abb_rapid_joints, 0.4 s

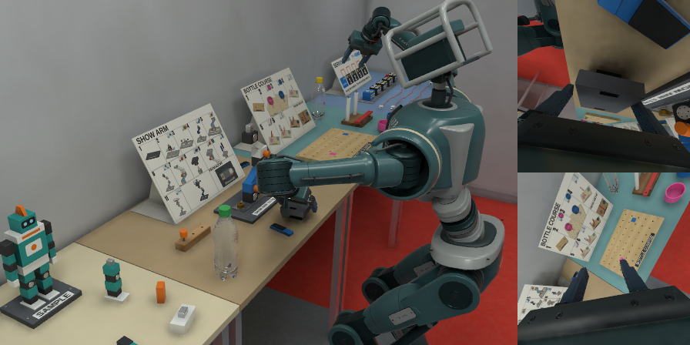R joints 124 74 -82 104 -100 106 78, 440 -443 404, 52 -25 -82, -74 -61 -29, 58. L joints 92 45 -117 113 101 -29 -30, 406 51 46, 5 -64 -77, 100 8 0, 104. Torso joints 274. Base. Camera -256 1430 861, 46 -78 -42, -86 -51 0
T_ROB_R: MoveAbsJ [124.3,74.3,-82.1,103.8,-100.0,106.1,77.9], vmax, fine, tool0;
T_ROB_R: g_MoveTo 57.5;
T_ROB_L: MoveAbsJ [92.1,44.8,-116.9,113.2,101.4,-28.7,-30.1], vmax, fine, tool0;
T_ROB_L: g_MoveTo 104.3;
Set_torso [274.5];
Set_base [0.0,0.0,0.0];

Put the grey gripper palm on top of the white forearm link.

T_ROB_R: MoveAbsJ [124.3,74.2,-82.1,103.7,-99.9,106.2,77.9], vmax, fine, tool0;
T_ROB_L: MoveAbsJ [92.1,43.7,-117.2,112.4,101.9,-28.7,-30.5], vmax, fine, tool0;
T_ROB_L: g_MoveTo 64.3;
Set_base [0.1,0.0,0.0];
